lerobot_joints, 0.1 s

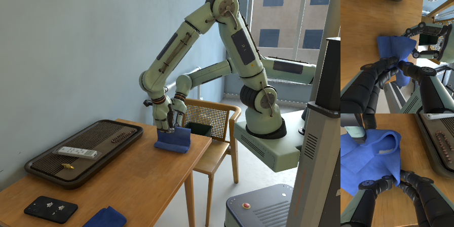R joints -52 91 25 42 -13 59 2, 288 573 788, -40 53 -75, 80 60 0, 0, tips 0 -11 177, 15 8 179, -15 7 179. L joints 90 3 8 117 1 68 23, 189 586 866, 30 -30 -91, 68 -60 42, 0, tips 0 13 177, 15 -8 179, -15 -7 178. Torso joints 399. Camera -782 873 1384, 87 -26 -41, -30 -95 -4
{"right_j1.pos": -52.1, "right_j2.pos": 91.0, "right_j3.pos": 25.4, "right_j4.pos": 41.7, "right_j5.pos": -12.8, "right_j6.pos": 59.0, "right_j7.pos": 2.2, "right_grip.pos": 0, "right_thumb_x.pos": 0.0, "right_thumb_y.pos": -10.8, "right_thumb_z.pos": 177.2, "right_index_x.pos": 15.2, "right_index_y.pos": 7.6, "right_index_z.pos": 178.9, "right_middle_x.pos": -15.2, "right_middle_y.pos": 6.7, "right_middle_z.pos": 178.9, "left_j1.pos": 90.5, "left_j2.pos": 2.6, "left_j3.pos": 7.6, "left_j4.pos": 117.3, "left_j5.pos": 1.2, "left_j6.pos": 68.1, "left_j7.pos": 23.4, "left_grip.pos": 0, "left_thumb_x.pos": 0.0, "left_thumb_y.pos": 12.7, "left_thumb_z.pos": 177.3, "left_index_x.pos": 15.2, "left_index_y.pos": -7.8, "left_index_z.pos": 178.8, "left_middle_x.pos": -15.2, "left_middle_y.pos": -7.3, "left_middle_z.pos": 177.8, "t1.pos": 399.3}

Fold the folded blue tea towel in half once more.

{"right_j1.pos": -52.1, "right_j2.pos": 90.9, "right_j3.pos": 25.4, "right_j4.pos": 41.8, "right_j5.pos": -12.8, "right_j6.pos": 59.0, "right_j7.pos": 2.2, "right_grip.pos": 0, "right_thumb_x.pos": 0.0, "right_thumb_y.pos": 10.2, "right_thumb_z.pos": 166.7, "right_index_x.pos": 15.2, "right_index_y.pos": -9.2, "right_index_z.pos": 171.0, "right_middle_x.pos": -15.2, "right_middle_y.pos": -10.0, "right_middle_z.pos": 170.9, "left_j1.pos": 90.8, "left_j2.pos": 2.7, "left_j3.pos": 7.1, "left_j4.pos": 116.7, "left_j5.pos": 0.7, "left_j6.pos": 68.9, "left_j7.pos": 22.6, "left_grip.pos": 0, "left_thumb_x.pos": 0.0, "left_thumb_y.pos": 1.1, "left_thumb_z.pos": 172.7, "left_index_x.pos": 15.2, "left_index_y.pos": 1.1, "left_index_z.pos": 175.1, "left_middle_x.pos": -15.2, "left_middle_y.pos": -0.1, "left_middle_z.pos": 175.2, "t1.pos": 399.3}
